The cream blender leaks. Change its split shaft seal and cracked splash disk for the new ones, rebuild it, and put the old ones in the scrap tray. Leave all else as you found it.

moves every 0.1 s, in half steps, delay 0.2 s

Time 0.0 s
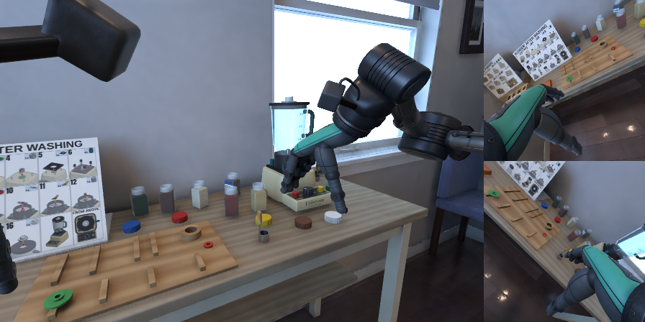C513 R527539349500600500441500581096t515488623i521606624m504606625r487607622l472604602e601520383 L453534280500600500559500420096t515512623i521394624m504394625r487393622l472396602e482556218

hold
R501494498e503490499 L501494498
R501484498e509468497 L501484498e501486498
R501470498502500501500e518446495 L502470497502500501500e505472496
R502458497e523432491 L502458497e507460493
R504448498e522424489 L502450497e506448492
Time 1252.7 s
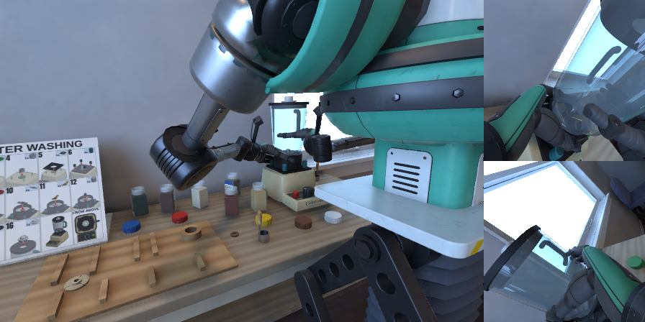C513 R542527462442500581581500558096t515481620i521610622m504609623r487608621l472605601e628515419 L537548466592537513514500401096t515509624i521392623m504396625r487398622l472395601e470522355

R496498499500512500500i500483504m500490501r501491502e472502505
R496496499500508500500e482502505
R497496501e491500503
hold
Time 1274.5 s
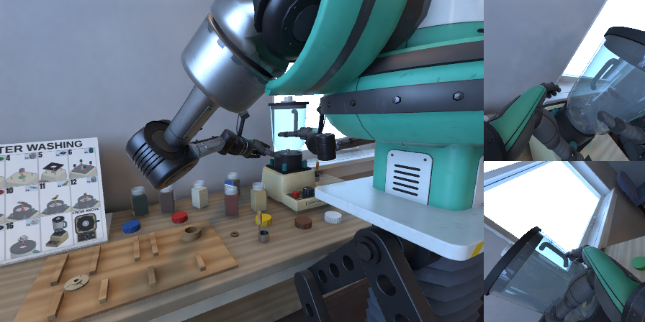C513 R542526463438500579579501562096t515479619i521606624m504607624r488606622l472605601e631513419 L523542461590541516517501401096t515526615i521381616m503381618r487380614l472384593e460519349

R492500497500518500500e458504508 L460486484498494503500
R492500497498518499500e461504507 L470490487498496503500
R494500498498516499500e467504506 L480494491
R494500498500510500500 L489496495
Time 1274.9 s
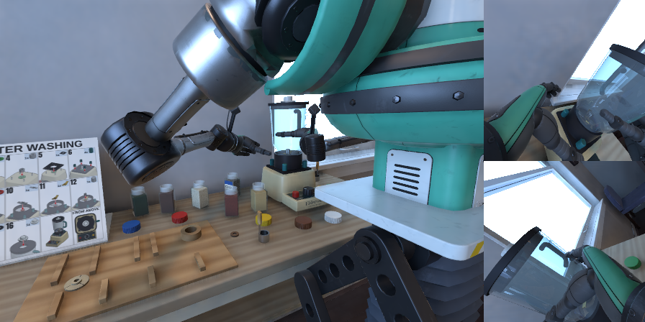C513 R542526463448500586586501552096t515479619i521606624m504607624r488606622l472605601e624514421 L514540459588543520522500402096t515526615i521381616m503381618r487380614l472384593e455515344

R496500499500506500500 L494500498500500500500
L498500499
hold
hold
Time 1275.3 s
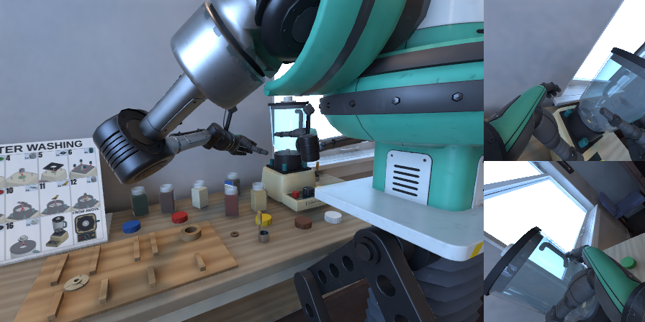C513 R542526462452500588588500548096t515479619i521606624m504607624r488606622l472605601e621514421 L513539458588544520522500402096t515526615i521381616m503381618r487380614l472384593e454514343

hold
hold
Ri499476504m501489502r500492502
L499500502
hold
hold
R498500499500500500500
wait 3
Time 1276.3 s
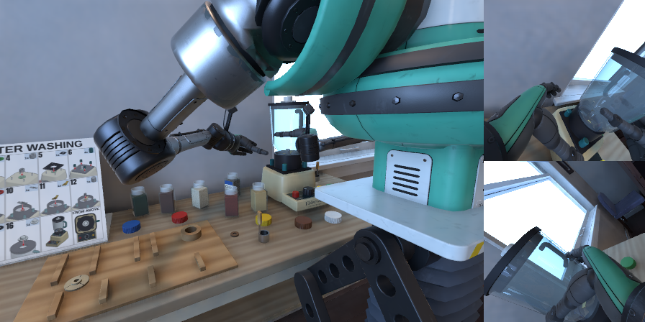C513 R542526462453500588588500547096t515479619i521606624m505607625r488606622l472605601e621514421 L513540458588544520522500402096t515526615i521381616m503381618r487380614l472384593e454515343

L498500499
Rt502514504i499487503m500494501r500496501
Rt500501500i500499500m500499500r500499500
Rt500499500i500501500m500501500r500501500l500501499
Rt499499499i500501500m500502499r500502499l500502499
Rt500499499i500502500m500502499r500502499l500503498
Rt500498498i500502499m500502498r500502498l500503498
Rt500495496i500510493m500509493r500509494l500508494
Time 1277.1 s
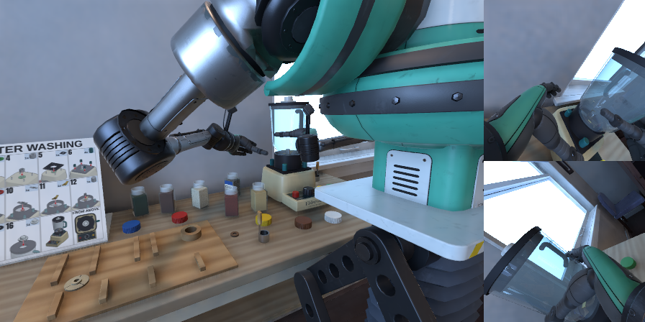C513 R542526462452500588588500548096t515476618i521609623m504610624r488608621l472607600e621515421 L513540458588544520522500402096t515526615i521381616m503381618r487380614l472384593e454515343

Rt499491493i500517487m500513491r500515490l499511491
Rt500491493i500517485m500513491r500511492l499510491
Rt501496496i500509492m500509494r500509493l499507493
Ri500502499r500506495l499504496
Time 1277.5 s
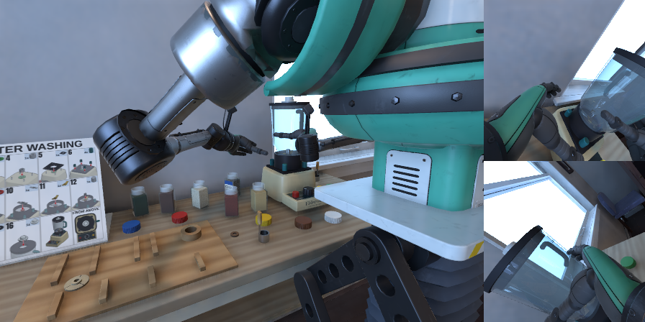C513 R541526462452500588588500548096t514469612i521622614m504621616r488620613l471617592e621515421 L513540458588544520522500402096t515526615i521381616m503381618r487380614l472384593e454515343

Rt500501500r500504497
hold
hold
hold
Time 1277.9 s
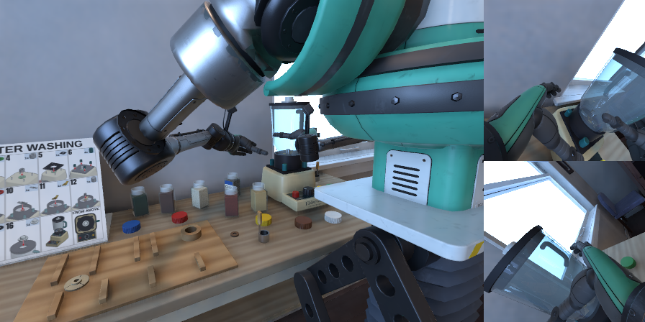C513 R541526462453500588588500547096t515467609i521627610m504627612r488627608l470622587e621515421 L513540458588544520522500402096t515526615i521381616m503381618r487380614l472384593e454515343

hold
R503498499500498500500
R506498495500496500500
R514498487500492500500
R523498477500484500500
R535496471500478500500
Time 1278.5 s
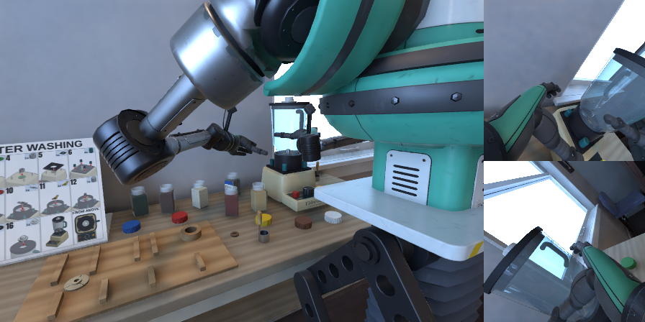C513 R542526461450500587587500550096t515467609i521627610m504627612r488627608l470622587e624514421 L513540458588544520522500402096t515526615i521381616m503381618r487380614l472384593e454515343

R542496468502472501500
R546496471502470501500
R553496476500468500500
R554494481500470500500
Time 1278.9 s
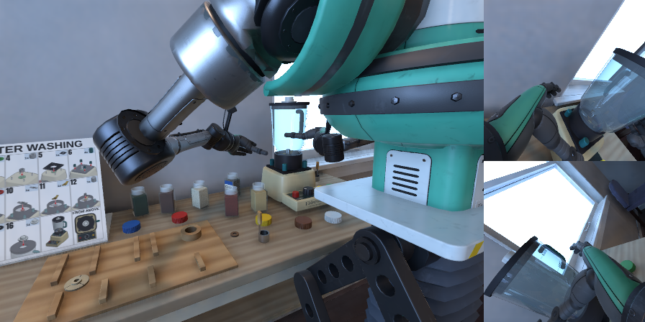C513 R550525455435500576576500565096t515467609i521627610m504627612r488627608l470622587e639509419 L513540458588544520522500402096t515526615i521381616m503381618r487380614l472384593e454515343

R554494489500470500500
R553494493502468501500
R556494497500468500500
R559494502500470500500
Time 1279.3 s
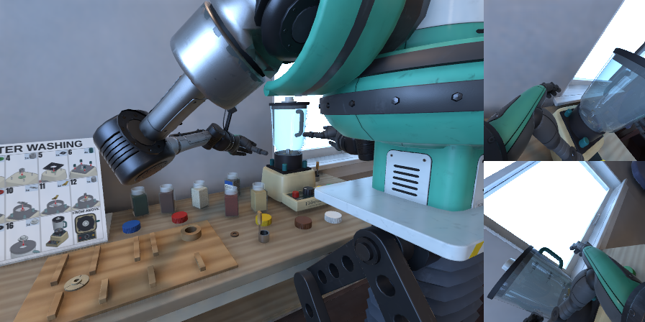C513 R560524452420500560560500580096t515467609i521627610m504627612r488627608l470622587e659497412 L513540458588544520522500402096t515526615i521381616m503381618r487380614l472384593e454515343

R560494508500470500500
R563494514500468500500
R564492520500468500500
R563492524501470498500
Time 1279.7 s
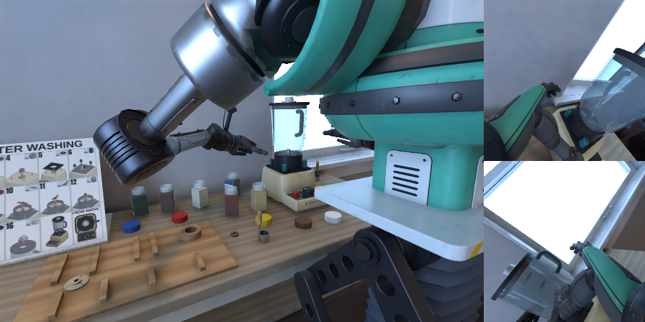C513 R572523453409500542542501591096t515467609i521627610m504627612r488627608l470622587e674483399 L513540458588544520522500402096t515526615i521381616m503381618r487380614l472384593e454515343

R559492524501474498500
R548496518500478500500
R533496513500486500500
R517498507500492500500
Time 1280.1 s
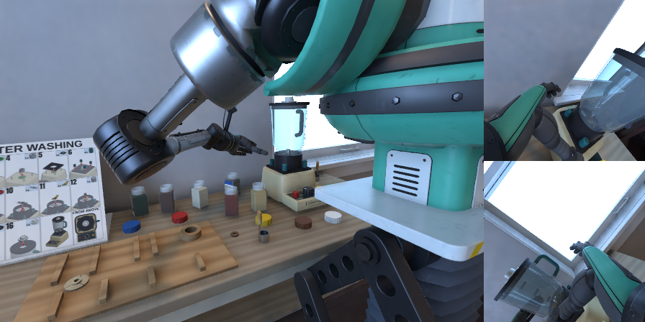C513 R583522456403500524524500597096t515467609i521627610m504627612r488627608l470622587e679473388 L513540458588544520522500402096t515526615i521381616m503381618r487380614l472384593e454515343

hold
hold
R500498500
hold
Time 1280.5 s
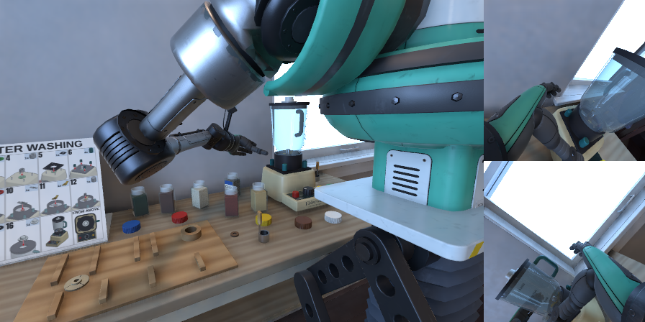C513 R585522457402500520520500598096t515467609i521627610m504627612r488627608l470622587e680472387 L513540458588544520522500402096t515526615i521381616m503381618r487380614l472384593e454515343

hold
Lt500499501i499501501m501505501r500501500
Lt501495504i497505504m500528501r500520505l499504503
Lt501491506i496510506m501562483r501558495l501532513
Lt502489506i496511506m502563463r502571469l506567499
Lt499491504i497508504m502539463r502551453l507568468
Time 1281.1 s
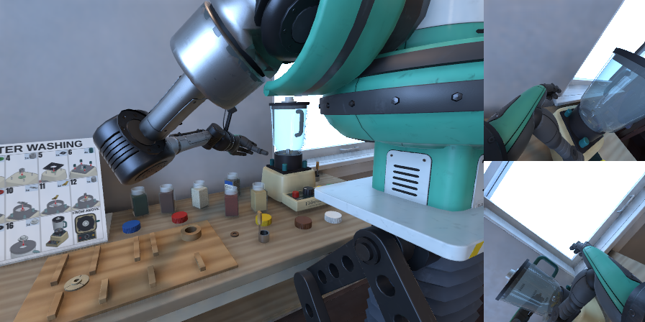C513 R585522457402500520520500598096t515467609i521627610m504627612r488627608l470622587e680472387 L513540458588544520522500402096t516521619i518386620m504417616r488409618l472395601e454515343

Lm502513475r501518463l505539457
Lr501504482l502509472
Lm500501495
Lt500493502i500502501r501501497l500499495
